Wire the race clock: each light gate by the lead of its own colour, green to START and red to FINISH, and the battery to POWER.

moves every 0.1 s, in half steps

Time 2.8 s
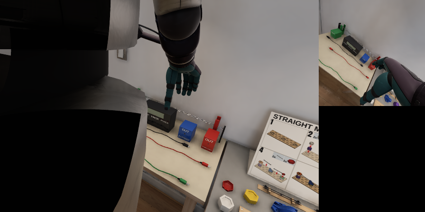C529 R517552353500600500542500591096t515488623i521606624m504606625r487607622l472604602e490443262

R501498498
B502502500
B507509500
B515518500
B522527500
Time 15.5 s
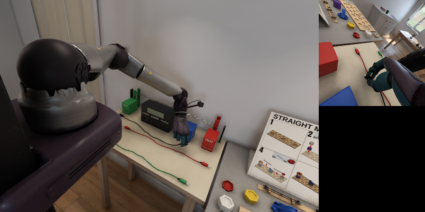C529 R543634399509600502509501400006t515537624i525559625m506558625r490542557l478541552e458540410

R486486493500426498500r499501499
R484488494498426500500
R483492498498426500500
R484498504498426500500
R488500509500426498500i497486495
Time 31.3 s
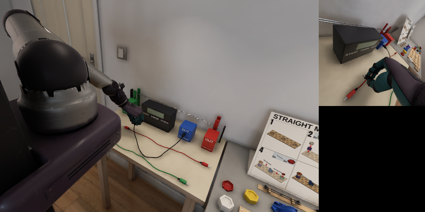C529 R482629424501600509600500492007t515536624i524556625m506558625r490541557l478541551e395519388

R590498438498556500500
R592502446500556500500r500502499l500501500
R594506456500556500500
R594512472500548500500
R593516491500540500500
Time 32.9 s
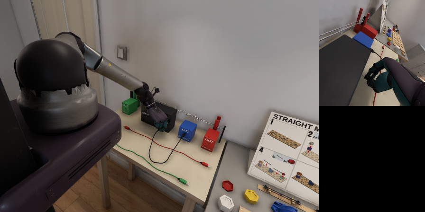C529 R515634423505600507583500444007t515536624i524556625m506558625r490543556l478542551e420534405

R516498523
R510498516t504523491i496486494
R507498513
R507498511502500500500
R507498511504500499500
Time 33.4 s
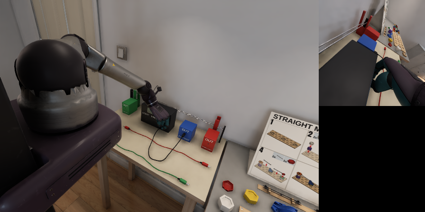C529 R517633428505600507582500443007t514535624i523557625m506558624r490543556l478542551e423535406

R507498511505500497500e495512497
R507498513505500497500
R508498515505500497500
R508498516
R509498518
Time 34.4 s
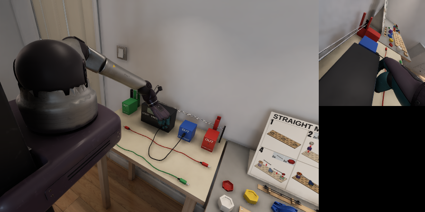C529 R519633430507599510582500443007t512536624i522557625m505558625r490543556l478542551e423537405

R496498493
R496500493
hold
hold
hold
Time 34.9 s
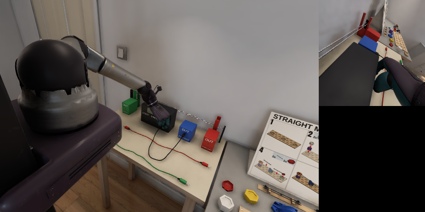C529 R518634429507599510582500443007t514535624i522557625m506558625r490543556l478542551e422536405

R499498496t502512496i499493497m500495498
R500498498t499500500i500499500m500499500
Rt500498500i500502500m500502500
R500494494t500496500i500504500m500504500
R498476484t501491500i500510500m500509500r500499502l500499501
R497454470500502500500m500509500r500497503l501498505
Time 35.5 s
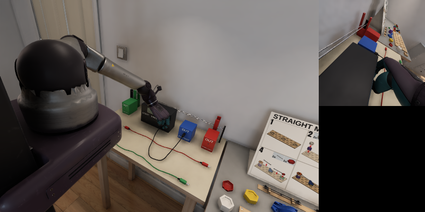C529 R518632428507599510582500443016t514531624i523562625m506563625r490543556l478542551e421535405

R508440451500518500500t501495500i501506500m500505500r500498506l500499503
R527440435500538500500r500499504l501498505
R547458424499556502500l501499504
R563476420499566502500r500500502
R571490422499570502500r500500502l500500502
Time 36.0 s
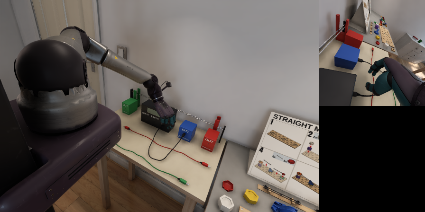C529 R524622415509599508562501422027t515526624i524568625m506568625r490540562l479539558e426529407

R574496426499572502500r500500502l500500502e598526523
R575498430499574502500r500500502
R577502429499574502500r500500502
R579504429499572502500r500500502
R580506426500572502500
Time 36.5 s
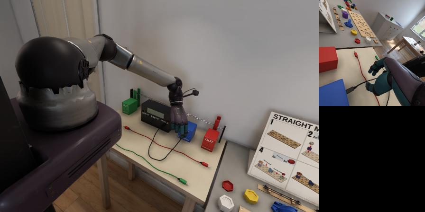C529 R541622399510599501510500400027t515526624i524568625m506568625r490540565l479539560e452533411

R578506425500572502500
R576508425500570502500e639522478
R573516430500564502500
R566524436500556502500
R554536451500538500500
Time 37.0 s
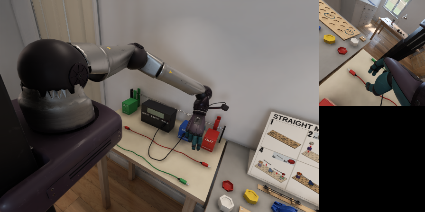C529 R558625383508600496459500409027t515526624i524568625m506568625r490540566l479539560e482538406

R539544467502520500500
R522536482
R512522491
R503508495500500500500
hold
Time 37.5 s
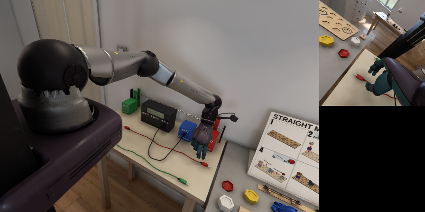C529 R563632379508600496451500413027t515526624i524568625m506568625r490540566l479539560e491542401

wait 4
R498498500
hold
hold
hold
R501502498
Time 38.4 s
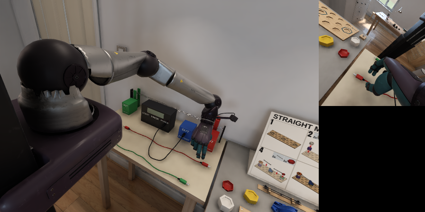C529 R563632379507600496451500413027t515526624i524568625m506568625r490540566l479539560e491542401

R506516492
R513532486
R516544482500502500500
R518548483
R513544486
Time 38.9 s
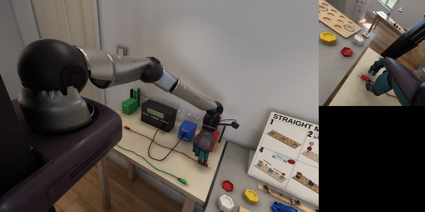C529 R566640376507600495450500413027t515526624i524568625m506568625r490540566l479539560e495547398

R510536491t500504500i500495500m500496500
R505522495
Rt500504500i500495500m500496500
Rt500504500i500495500m500496500
Ri500495500
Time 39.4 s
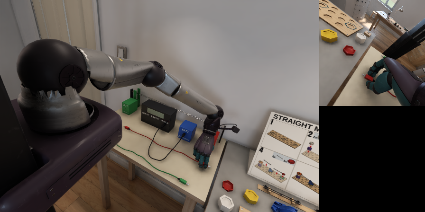C529 R567643375507600495450500413016t515531624i524561626m506563625r490540566l479539560e498550395

Rt500503500i500494500m500496501
R498500500t500504500i500494500m500496501
Rt500504500i500494500
Rt500499500i500499499m500495500
Rm500495500
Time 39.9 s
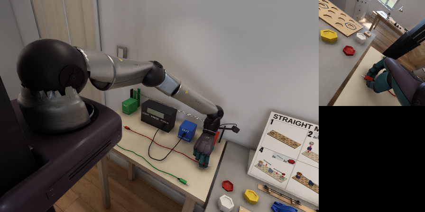C529 R567643375507600495450500413010t515532625i524556626m506558625r490540566l479539560e498550396

Rt501510497i499494498m500497498r500500499l500500499
Rt502522493i498489497m500495497r500500497l500500497
Rt503528489i497486495m500492495l501500497
Rt503526490r500500497
R500496498i496486494m499490495r500500497l501501498
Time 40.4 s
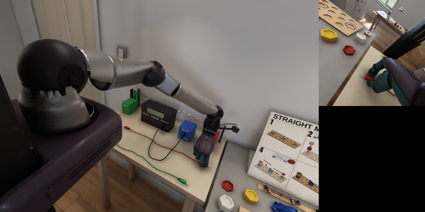C529 R567643376507600495450500413007t515534624i524555626m507557625r490540562l479539557e498550396

R500478498502498500500l501501498
R500460498502490500500r500500497l500500498
R498454499500466500500r500500497l500500498
R496462499500444498500
R495472503500428500500i498485494m500491496r500501497l500501498
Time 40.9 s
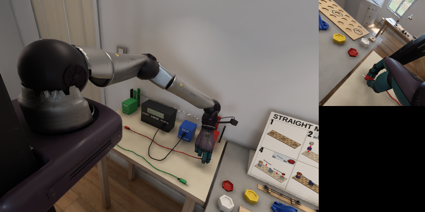C529 R567636376509600498471501404007t514534624i523555626m506557624r490540558l479540553e491545400

R497476503500422500500e417484537
R497480505498420500500
R496482507498420499500i496486494r499501499l500501499
R495488514500422498500
R494494516500422498500
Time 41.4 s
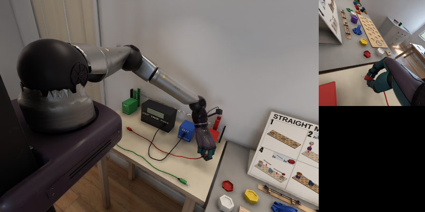C529 R566633378508600503532501405007t514534624i524555626m507558625r490542556l478542552e474540408

R498498517500422498500r500502499l500500499
R502500518500420498500
R505500519500420500500
R509500520500426500500
R516502531500446500500
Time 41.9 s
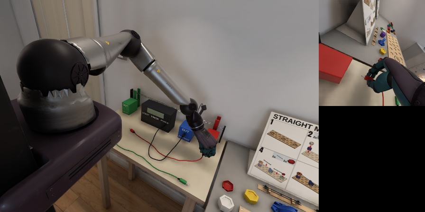C529 R567633383505600507579501439007t514534624i524555626m507558625r490543556l478542551e474526409

R525502541500470498500
R521502536t505525490
R512500524
hold
R502498501
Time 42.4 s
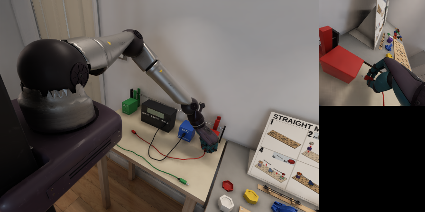C529 R570633389505600507584500446007t514534624i524555626m507558625r490543556l478542551e476526408

hold
hold
hold
R506500507500514500500
R510502516500524500500
R511502520500522500500
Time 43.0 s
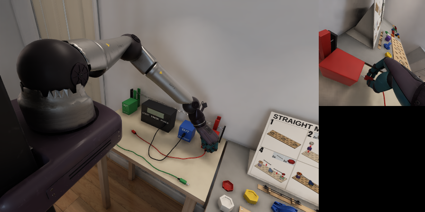C529 R572634391505600507579500439007t514534624i524555626m507558625r490543556l478542551e474530408

R509500518
R510498514t506525490i496485493e496522499
R509498512e502516500
R508498515e502512500
R508498516502500500500e504508499
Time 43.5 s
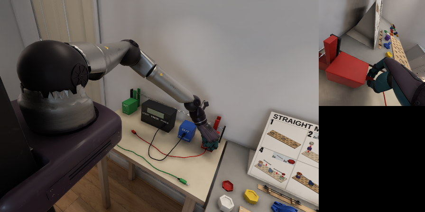C529 R573634394505600506577500436007t513534624i523555625m507558625r490543556l478542551e473535409

R509496518
R508498516
R511498518
R511496520
R509498518503498497500t510525491
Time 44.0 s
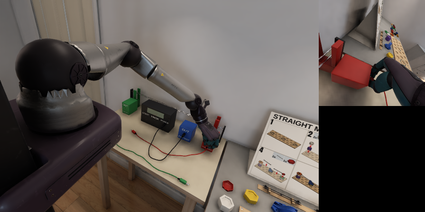C529 R575633396505600506577500436006t512535624i522555625m507558625r490543556l478542551e474536408

hold
R501498506
R500498498502498500500
R497498495
R496498491
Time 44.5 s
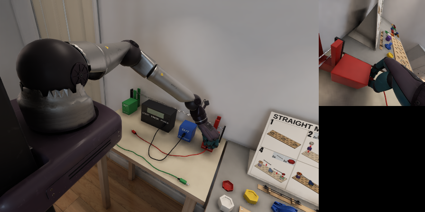C529 R574633396506600507577500437007t514534624i522555625m507558625r490543556l478542551e473535408

hold
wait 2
Rt504513496i499492497m499495498
R499498496t499500500i499500500m500499500
Rt500498500i500502500m500502500
R499494494t500496500i500504500m500504500
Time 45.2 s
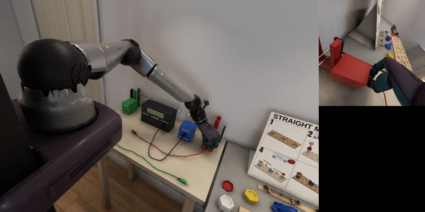C529 R574633396506600507577500437011t514532625i522557626m507559625r490543556l478542551e473535409

R493476487t501491499i500514500m500511499r500499502l500499501
R483454482t501491499i500511500m500509500r500496504l501497503
R460438481500490500500t501495500i501507500m500506500r500499505l501498505
R433436486500480500500t500499500r500499503
R407452501500464500500t500502500r500500506
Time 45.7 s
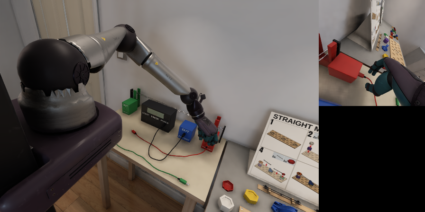C529 R566623393505600508582500443029t515524624i524568626m507568625r490541561l478539555e469522409

R390472513500454500500l500501503
R384490523498448500500r500499505
R383498527498446500500r500500502l500500502
R386502531500444500500l500500501
R387502533500444502500l501500501
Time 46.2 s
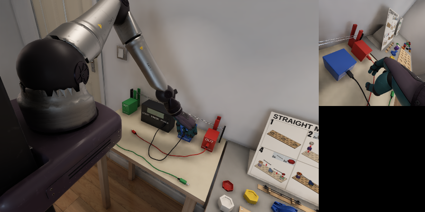C529 R540621399502600509598500480027t515526624i524568626m507568625r490540566l478540558e463499405

R387502534500446502500l501500501
R387504536500446502500
R387504534500446500500l500499501
R389504534500444500500
R387502533500444502500
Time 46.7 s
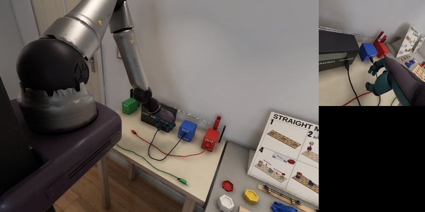C529 R515622407499600508597499523027t515526624i524568626m507568625r490540566l479539560e461489401

R387500533500444502500
R388504532500446502500
R393510533500450502500
R403520531500456502500
R414528528500466502500
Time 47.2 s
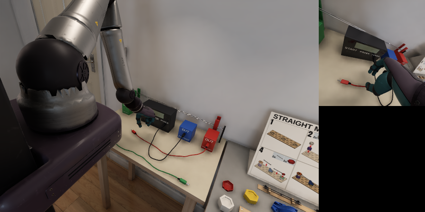C529 R491624415495600506582500558027t515526624i524568626m507568625r490540566l478539560e454487401

R436538524502478500500
R458544521
R478536512
R491522506
hold
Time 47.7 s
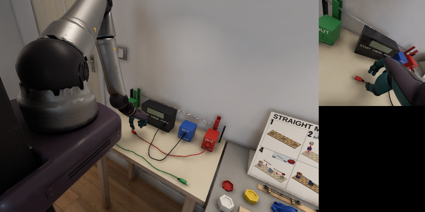C529 R483632419495600507577500563027t515526624i524568626m507568625r490540566l478539560e448495404

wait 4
R501500496
R503500495
hold
hold
hold
R500502498
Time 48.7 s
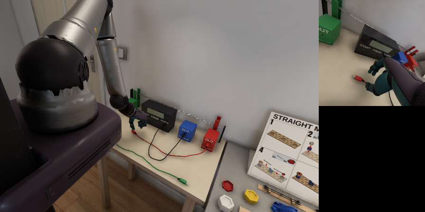C529 R484632419495600507578500563027t515526624i524568626m507568625r490540566l478539560e448496404

R495514505500494500500
R489528513500488502500
R486542518500484502500
R485546516500484502500
R486544512
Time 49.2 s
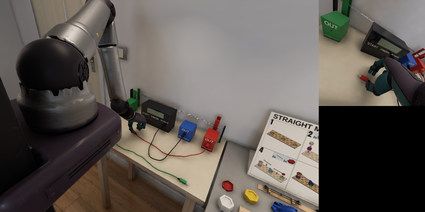C529 R481640422493600506571501570027t515526624i524568626m507568625r490540566l478539560e450502407

R489536507500494500500t500504500i500494499m500496500
R495522503
R498510500t500504500i500494500m500495500
Rt500504500i500496500m500496500
Ri500496500
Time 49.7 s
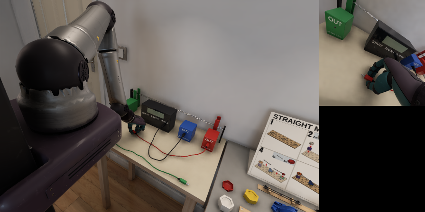C529 R480643423494600506570500571015t515531624i524560625m507563624r490540566l478539560e449507408

R499500496t500503500i500495500m500496501
Rt500504500i500496500
Rt500504500i500495500m500496501
Rt500499500i499500500m500495500
hold
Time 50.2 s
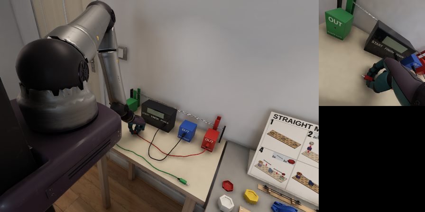C529 R480643423494600506570500571011t515532625i524557626m507558625r490540566l478539560e449507408

Rt501506498i499496498m499499499
Rt501518495i499491497m499497498r500500498l501501498
Rt502526491i498488496m499493496r500500497
Rt503526490i498487495m499490496l501500497
R503496497r500500497l501500497
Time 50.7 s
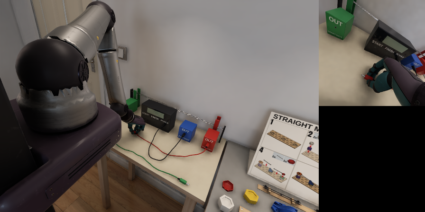C529 R480643423494600506570500571007t515535624i524556626m506558625r490540563l479539557e449507408

R503478497500502500500r500500497
R505460495500506500500m500490495r500500497l500500498
R507452494500528500500i496487495r500500497l500500498
R513456493500550500500
R519466493500566500500r500501497l500501498
